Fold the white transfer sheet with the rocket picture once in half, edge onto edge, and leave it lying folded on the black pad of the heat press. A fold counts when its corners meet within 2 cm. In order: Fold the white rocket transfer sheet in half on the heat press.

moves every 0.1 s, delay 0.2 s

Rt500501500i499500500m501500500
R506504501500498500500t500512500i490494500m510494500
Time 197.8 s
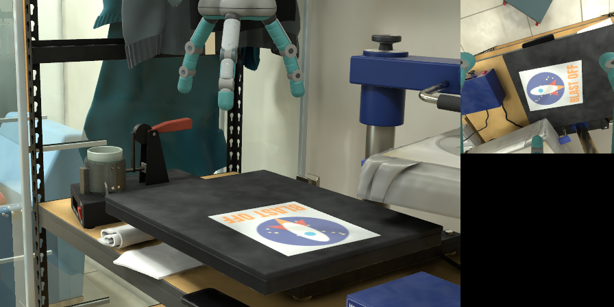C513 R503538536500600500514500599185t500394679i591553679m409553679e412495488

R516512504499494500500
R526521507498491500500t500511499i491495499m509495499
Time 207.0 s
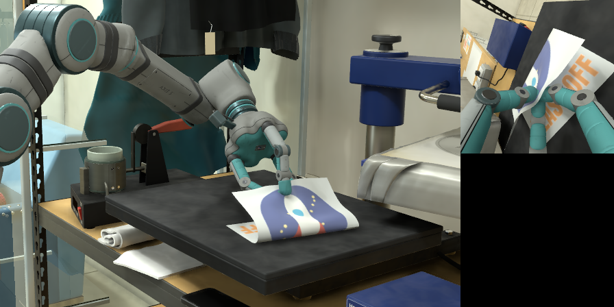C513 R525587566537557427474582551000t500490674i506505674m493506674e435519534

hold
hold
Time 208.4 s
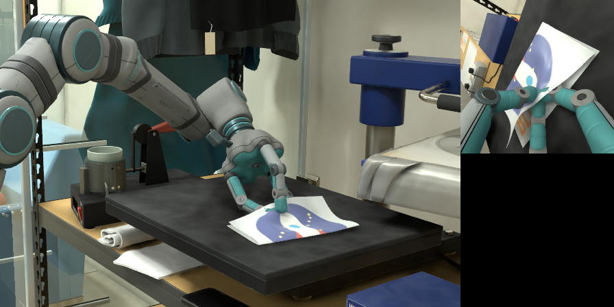C513 R523596569537558427474582551000t500490674i506505674m493506674e436523538

R498491503507500504500t500492502i502500498m498499498
R497489505512500505500t500458508i542523508m458522508
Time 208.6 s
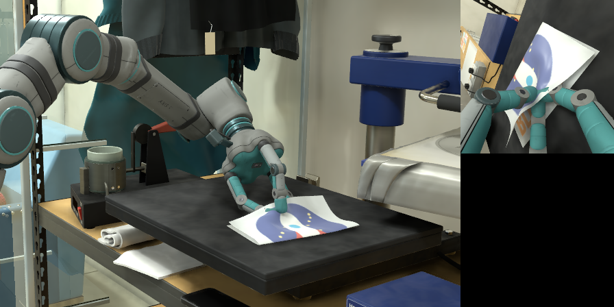C513 R523596569536558427474581552000t500490674i506505674m493506674e436523538

R497491505515500507500t500432505i560533506m441533506
R498490505516500509500t500441502i555531505m446531505
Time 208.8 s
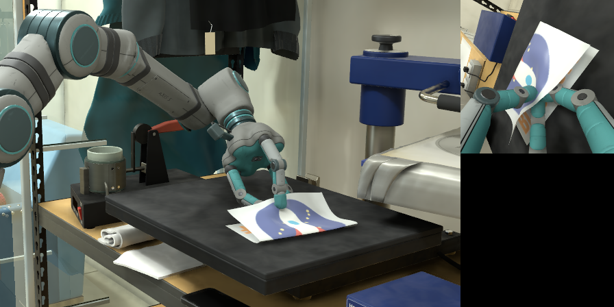C513 R523594571534566433470575559014t500479678i513508675m487508675e435520534

R498491504516500509500t500463497i537521497m464521497
R499492501516500509500i519512496m478514496
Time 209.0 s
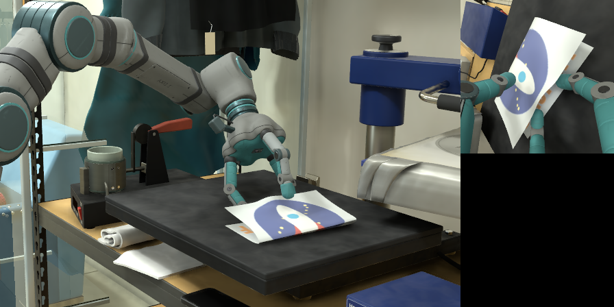C513 R522591572529576442466565568111t500430681i555531682m445531682e434517531

R502492497517500509500t500494499m489507498
R507492492517501509500i503502499m496502499
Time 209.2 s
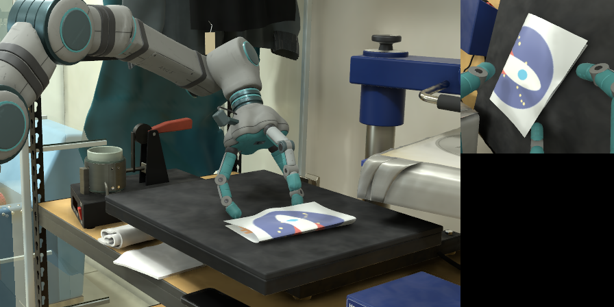C513 R521590573524584452462554575143t500418679i570540679m430540680e434514527

R511492488516501508500m501499500
R514493485516500508500
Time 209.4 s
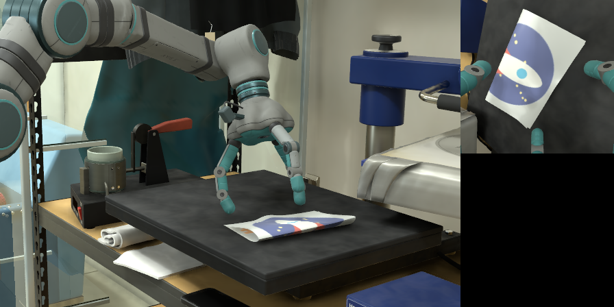C513 R523589572518591463459541582150t500416679i574543678m426543679e434511522

R514494483516500508500
R513498484516500509500
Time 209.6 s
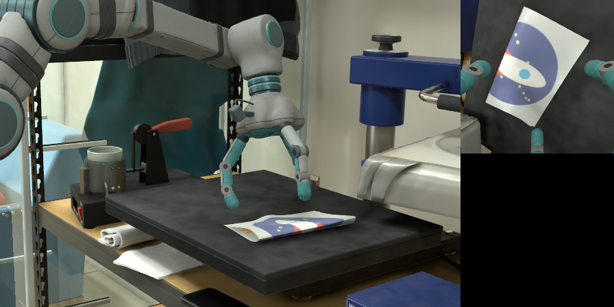C513 R525588570514595472458532585150t500416679i573543678m426542679e434510520

R512501487516500508500
R507504492514500507500
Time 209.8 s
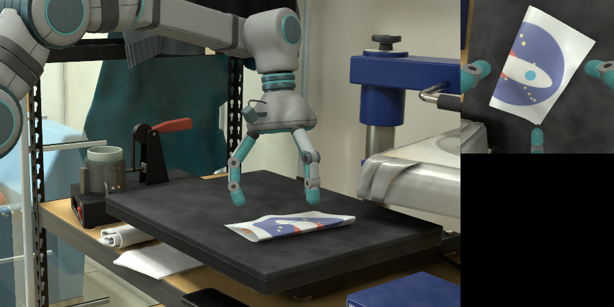C513 R527587566508598484456518588149t500416679i573542678m427542679e435508515

R501505499511500505500
R496506507506500503500
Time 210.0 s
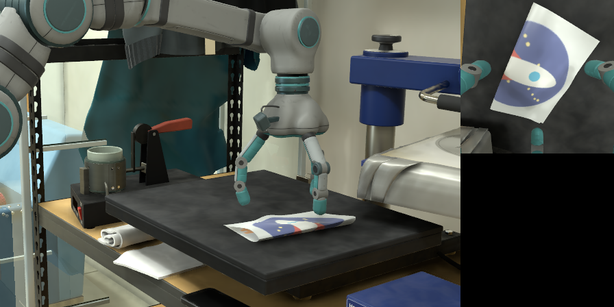C513 R530588564502600495455505589149t500416679i573542678m427542679e437507512

R493506513
R492509515
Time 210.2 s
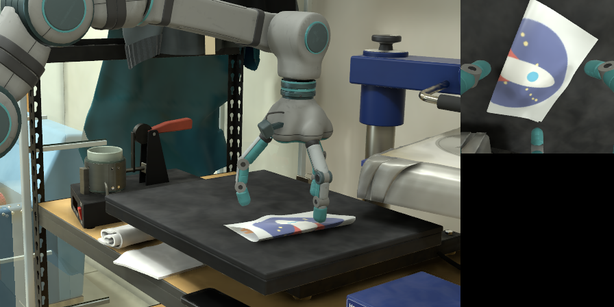C513 R529589566499600503455497589149t500416679i573542678m427542679e438507510

R493512514
R495515510
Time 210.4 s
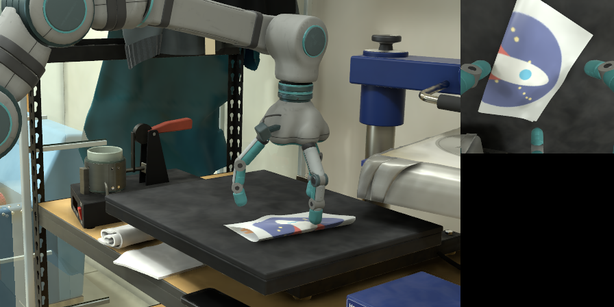C513 R527591569499600503455497589149t500416679i573542678m427542679e438507511

R496515507
R497510504
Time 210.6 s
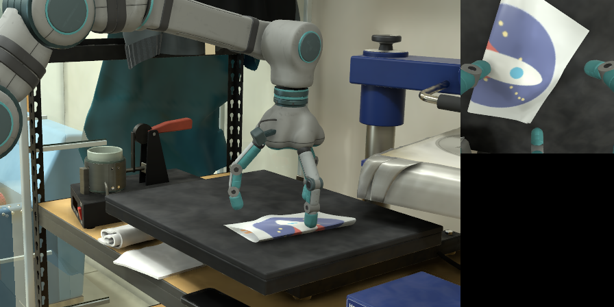C513 R526595572499600503455497589149t500416679i573542678m427542679e438508512

hold
hold
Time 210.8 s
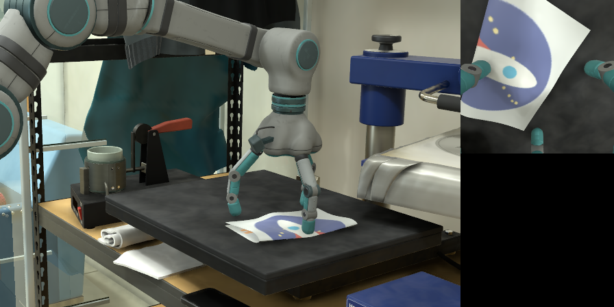C513 R525597573499600503455497589150t500415679i573542678m427542679e438508513

hold
hold
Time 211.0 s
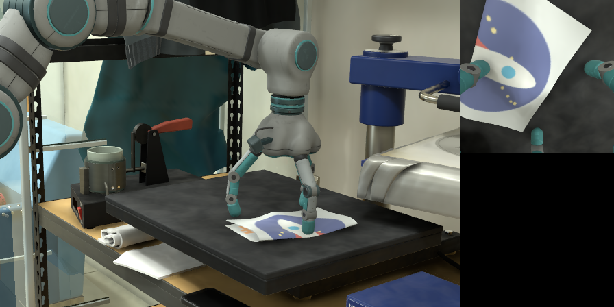C513 R525597573499600502455497589150t500415679i573542678m427542679e438508513

Rt500502500
hold
R501495499
R502486496500500500500
R506477487499500499500
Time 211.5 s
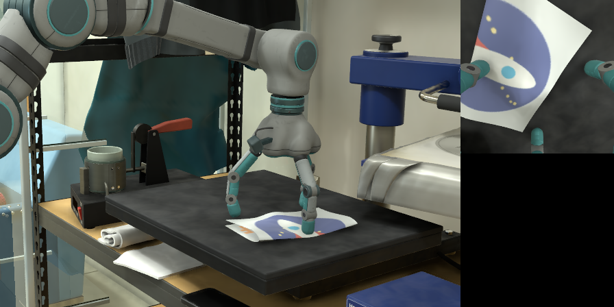C513 R525597573499600502455497589150t500415679i573542678m427542679e438508513

R511473475498500499500
R516478464497500499500t500499500
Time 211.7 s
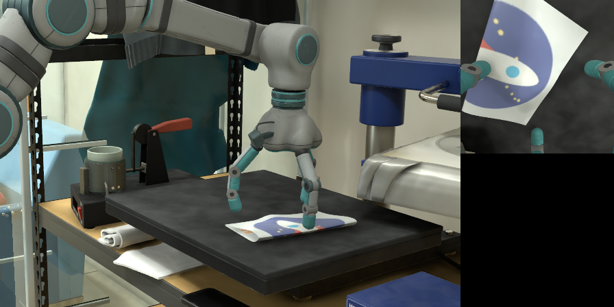C513 R526591570500600502455498589149t500417679i573542678m427542679e437507511

R518487459496501499500
R518498458496501499500
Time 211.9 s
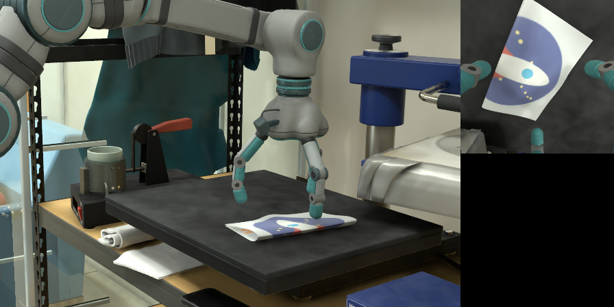C513 R529587565501600500455500589149t500417679i573542678m427542679e437507510

R519505458496500498500
R515512466
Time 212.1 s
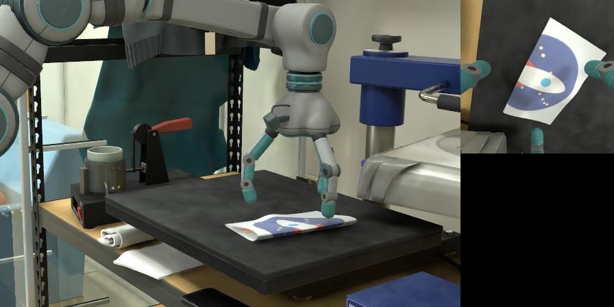C513 R533585555501600498456503590149t500416679i573542678m427542679e437506508

R509517478498500499500
R505518489498500499500
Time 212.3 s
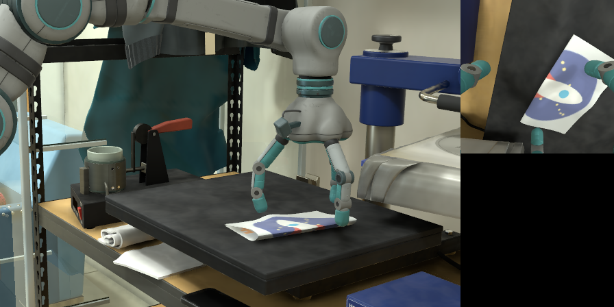C513 R537588545502600495456505589149t500416679i573542678m427542679e438506504

R502516497
R500514500
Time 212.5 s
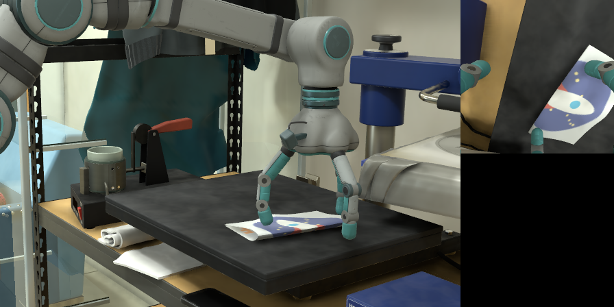C513 R538591542502600494456506589149t500416679i573542678m427542679e439506504

R499512500
R500507500
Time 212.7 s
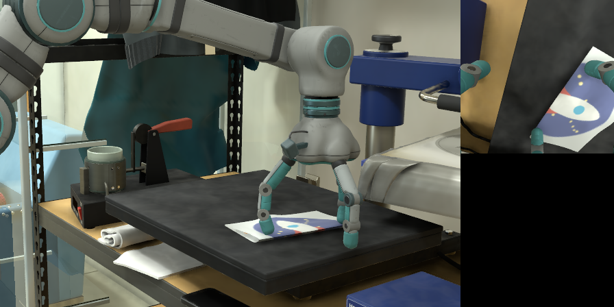C513 R539594542503600494456507589149t500416679i573542678m427542679e439506504

R500503500
Ri499500501
